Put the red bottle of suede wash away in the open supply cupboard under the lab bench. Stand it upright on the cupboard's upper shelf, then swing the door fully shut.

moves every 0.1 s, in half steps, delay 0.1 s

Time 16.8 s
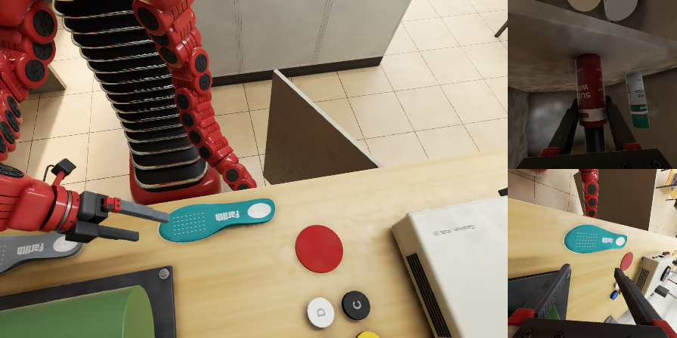C563 R450645289562578507576439522080e377615314 L534761292553539425582500558040e466718379

hold
hold
L495496504
L484492519
L471486539
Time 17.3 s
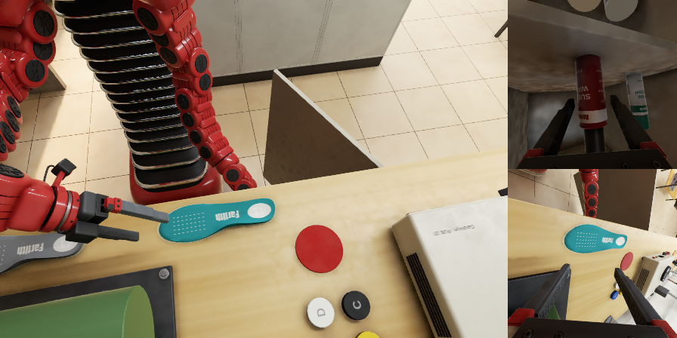C563 R450645289562579507576439522080e377615314 L533761293553539425582500558064e465718379

L453476562501500502500e413494520
L443468582e393488524
L451456596504500502500e396476524
L468448605506500501500e419470525
L492440608507500502500
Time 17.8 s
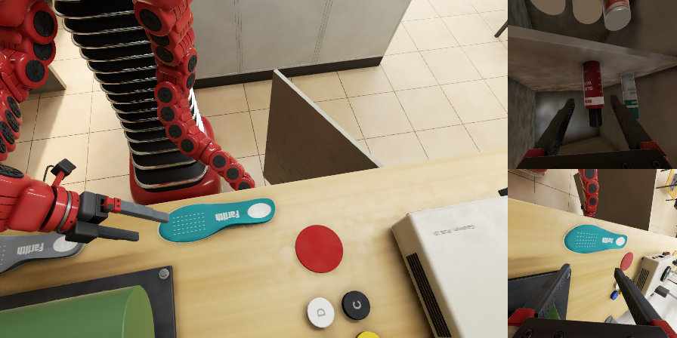C563 R450645289562578507576439522080e377615314 L524756306552541425582501557064e449716382

L508436608508500504500
L521432606509498506500
L530426602509498506500
L534420594510500507500
L536414586512502509500
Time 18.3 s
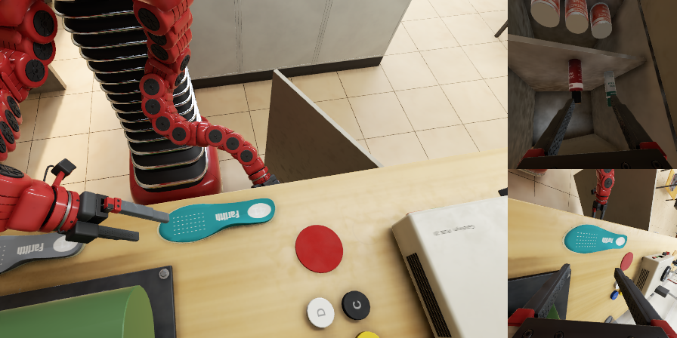C563 R450645289562578507576439522080e377615314 L527741330551549429582500558064e443706387

L535412571512502509500
L533416558512502509500
L524438537
hold
hold
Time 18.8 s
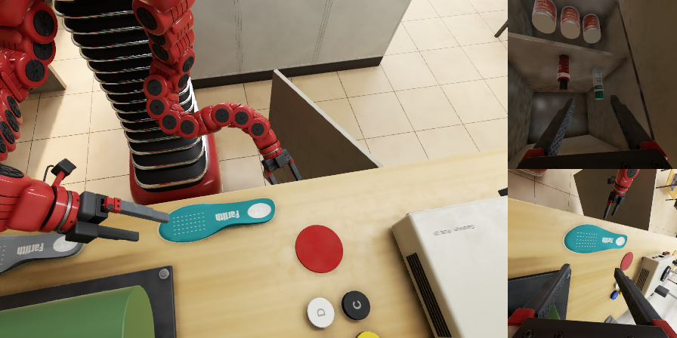C563 R450645289562578507576439522080e377615314 L532727341547556432582500557064e451699386

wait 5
L500496500
hold
hold
R500494503 L500494500e502492493
R500486503e502486499 L501486502e502484493
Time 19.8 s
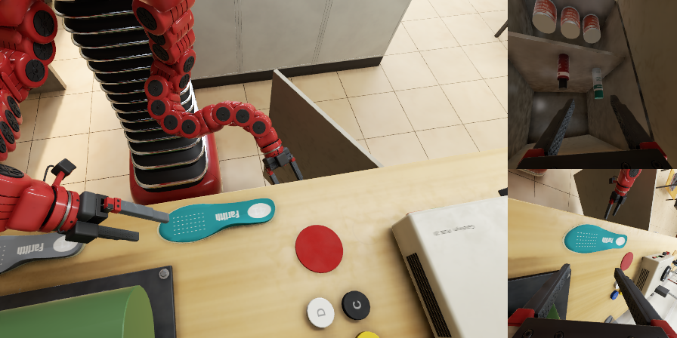C563 R450645289562578507576439522080e377615314 L533726341547556432582500557064e452699386

R498472501e502474499 L501472502e501470494
R498456501e502458499 L500456503e502458499
R498442501e502444499 L498442501e502446499
R498430504e502432499 L498430501e503440498
R500432503e502434499 L498432501e503440498
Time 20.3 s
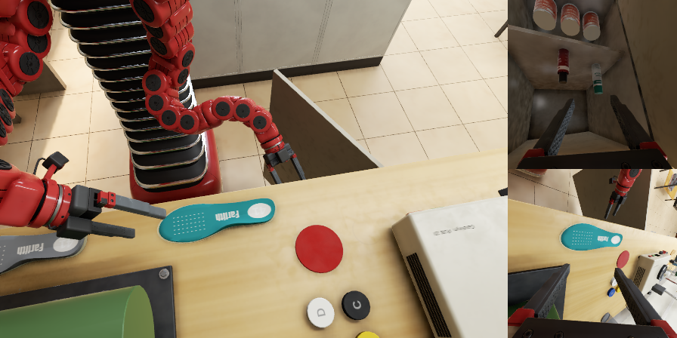C563 R450636289562579507576439522080e377606314 L533717341547556432582500557064e452690385

R498434501e502436499 L501434502e503442498
R498442501e502444499 L501442502e502446499
R498444501e500446500 L500444500e502448499
R500444503e500446500 L498444501e502448499
R500446503e502448499 L498446501e500448500
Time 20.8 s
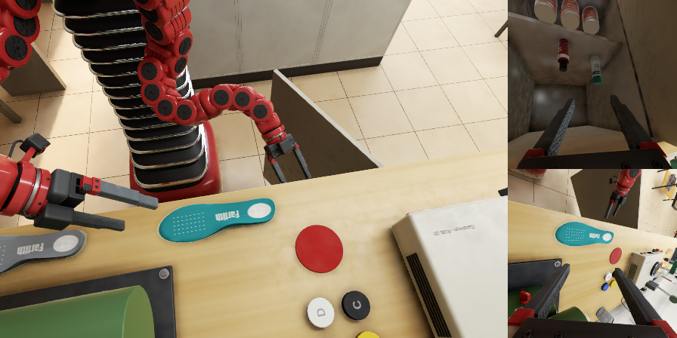C563 R450625289562579507576439522080e377596314 L533706341547556432582500557064e453681385

R500444503e502446499 L500444503e500446500
R500446503e502446499 L500446503e500446500
R500442503e500442500 L498442501e502444499
R498442504e500442500 L498442501e502444499
R497440502e502442499 L498440501e502442499
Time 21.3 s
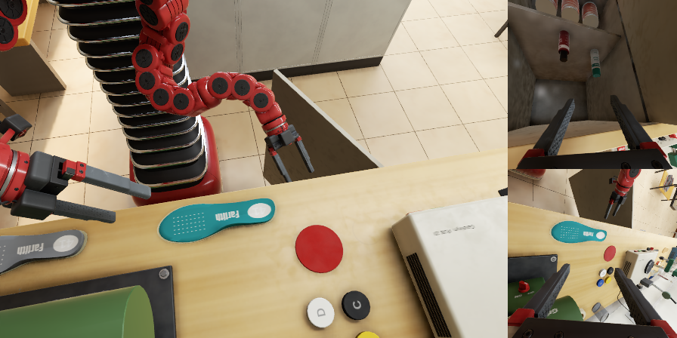C563 R450614289562579507576439522080e377585314 L533695341547556432582500557064e453669385

R497446502e502448499 L500446503e500444500
R498458501e502458499 L500456503e500450500
R500474503e500474500 L498472501
R498486501e503486498 L498486501
Re502494499 Le502496499
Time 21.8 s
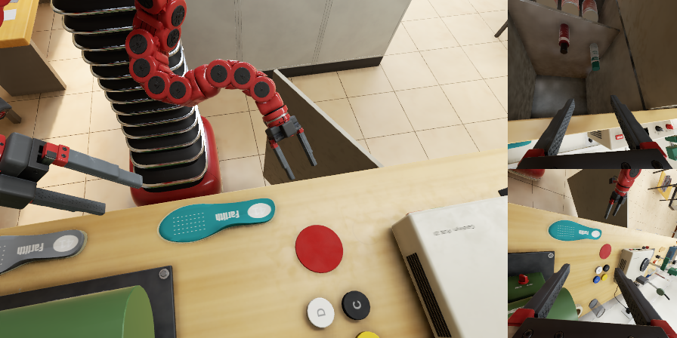C563 R450605289562578507576439522080e377575314 L533686341547556432582500557064e452659385

hold
hold
hold
hold
L518478521502506503460
L536458546506510505460
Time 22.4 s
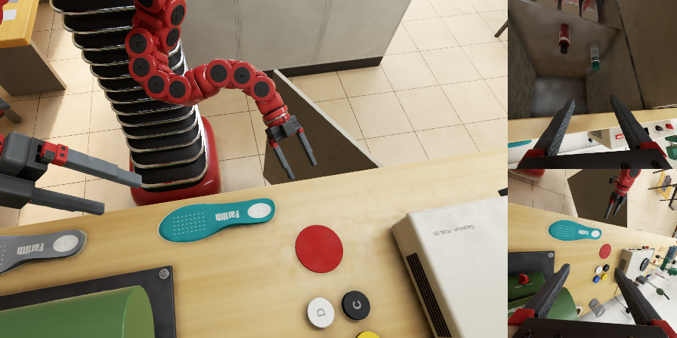C563 R450605289562579506576439522080e377575314 L533686341547556432582500557064e452658385

L555440574509514506460e616480519
L558436589510514507460e631488543
L549450583509510506460e615498555
L536462566508506504466e590512568
L524474549e570532595
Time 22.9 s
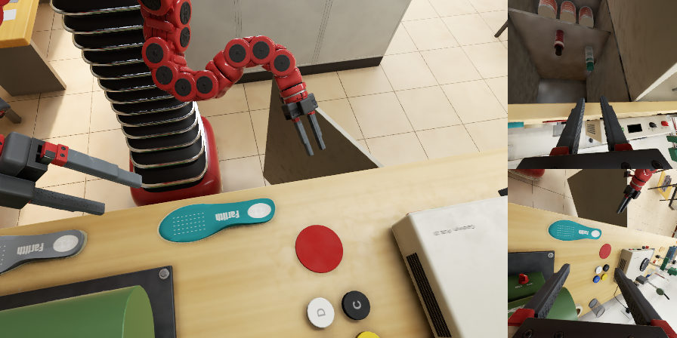C563 R450605289562578506576439522080e377575314 L542676353540561432586500550019e472656391

L515482541504504502500e562538611
L510490540502504503500e553528602
L507492540501504504500e543512582
L511488542501504504500e541502572
L519484566504504505500e551494596
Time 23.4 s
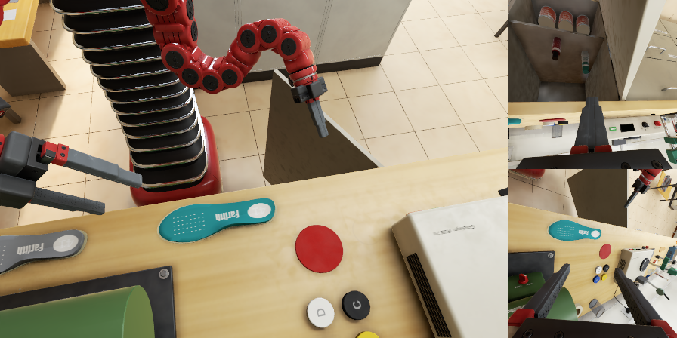C563 R450605289562579507576439522080e377575314 L546673363537564433588500548000e485661412

L527482597505504504500e559486628
L531486626508502504500e556478650
L530490642508502504500e542472658
L524504644508502504500e522470655
L520520639506504505500e506468652
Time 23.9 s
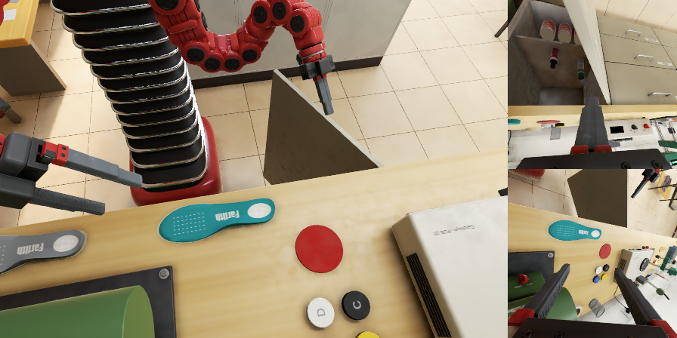C563 R450605289562579507576439522080e377575314 L552671384534568435589500547000e495657441

L509552617505506504500e482478630
L502580590505508504500e466490599
L490600550506510501500e459512552
L481606514504510499500e461530511
L462580478503508498500e456534488
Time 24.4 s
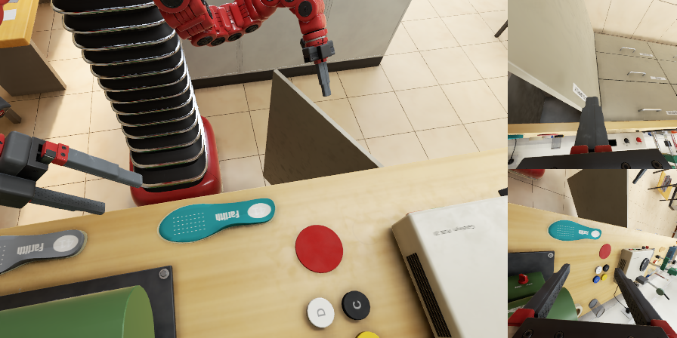C563 R450605289562579507576439522080e377575314 L554685404528571436591501541000e490656460

L444548457
L434518447499502498500
L431506447
L428504439496500498500
L424504427496500498500
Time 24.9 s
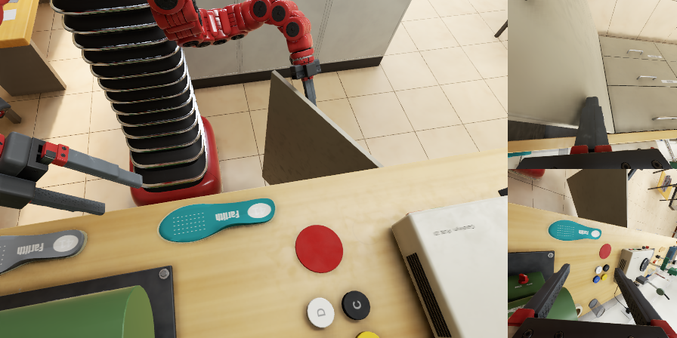C563 R450605289562579507576439522080e377575314 L544693396527572436592500539000e481661457

L421504417493500498500
L424504410493500498500
L427506405493500498500
L435504401493500498500
L440504398493500498500
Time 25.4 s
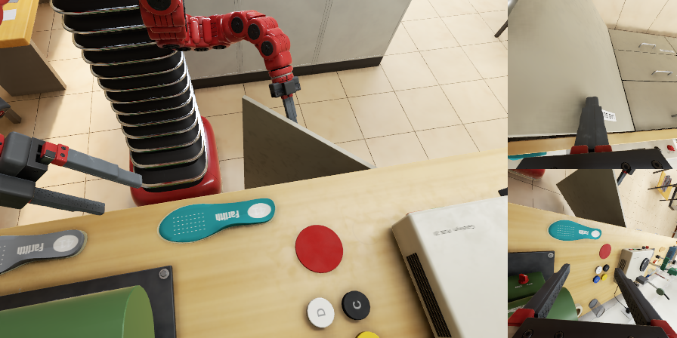C563 R450605289562579507576439522080e377575314 L529695380529569434592499540000e469664449

L446504396493500498500
L453504393493500498500
L459506391493500498500
L468502389493500498500
L476502393493500498500
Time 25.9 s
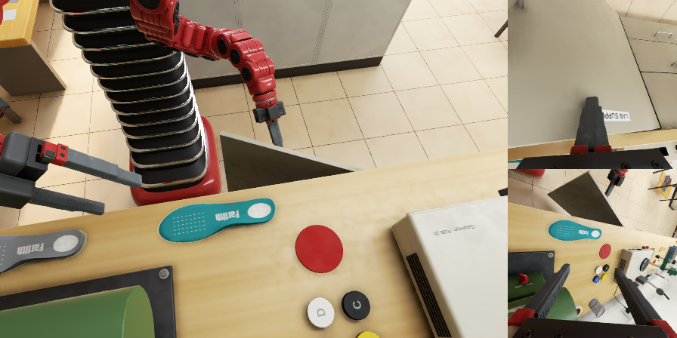C563 R450605289562579507576439522080e377575314 L519697358531567432591500541000e466667440

L482502401
L486502411496500498500
L493500420496498498500
L497500428496498498500
L498500437496498498500
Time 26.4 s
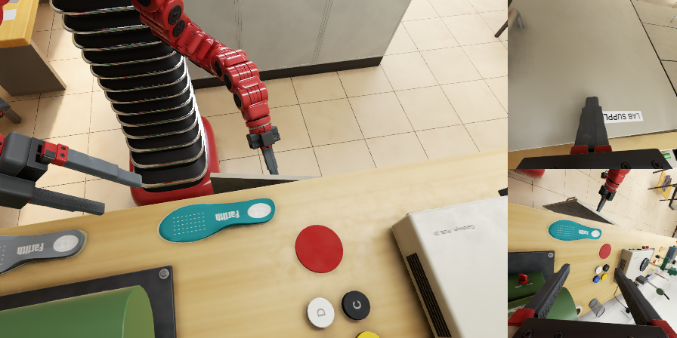C563 R450605289562579506576439522080e377575314 L515698338531564430591500541000e470670427

L498500444
L501502454497500500500
L503500460
L502498466499500498500
L503498470
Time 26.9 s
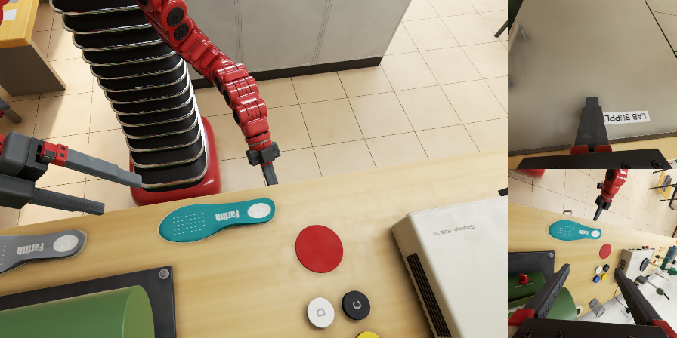C563 R450605289562578506576439522080e377575314 L515699326532562429591501541000e472672418

L500498480499500498500
hold
hold
hold
hold
hold
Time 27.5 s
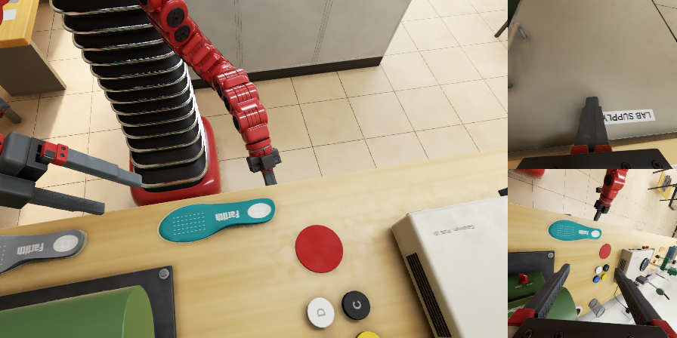C563 R450605289562579507576439522080e377575314 L516699322532562428591500541000e473672414

L500498503
L500500503
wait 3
L498494524500500500540
L496490545500498500540
L495488574500498500540
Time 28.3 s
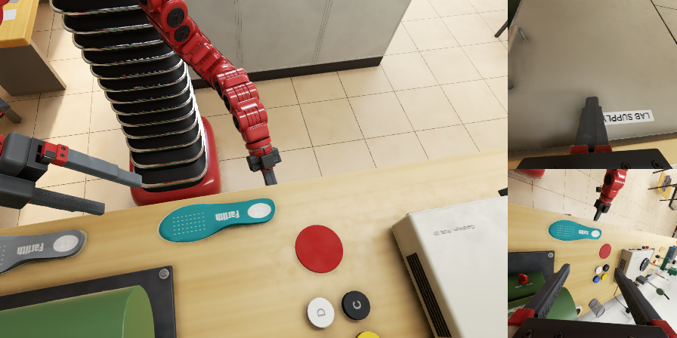C563 R450605289562579507576439522080e377575314 L516699324533562428591500541000e473672415

L492484588498500501540
L491486586498500501540
L492490573500502500540
L496492545500502500533
hold
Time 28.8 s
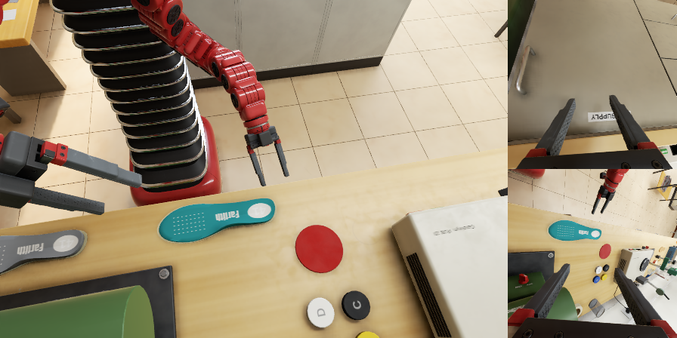C563 R450605289562578507576439522080e377575314 L514696340533562428591500542075e467670430

L499498508500500500500
hold
hold
hold
hold
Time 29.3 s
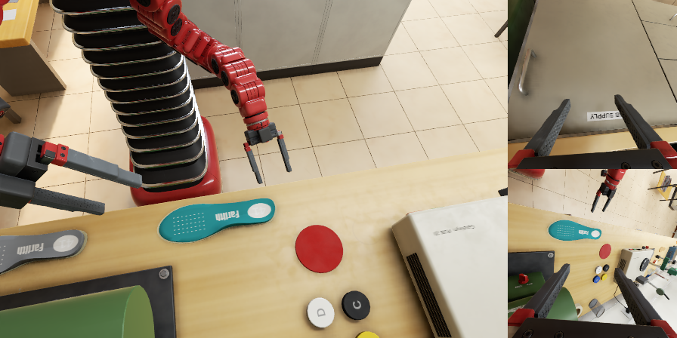C563 R450605289562578507576439522080e377575314 L514696341533562428591500542079e467670431

hold
hold
hold
hold
hold
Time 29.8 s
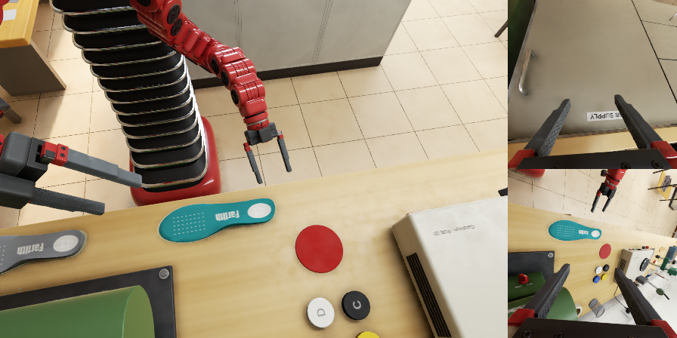C563 R450605289562578507576439522080e377575314 L514696341533562428591500542079e467670431

done
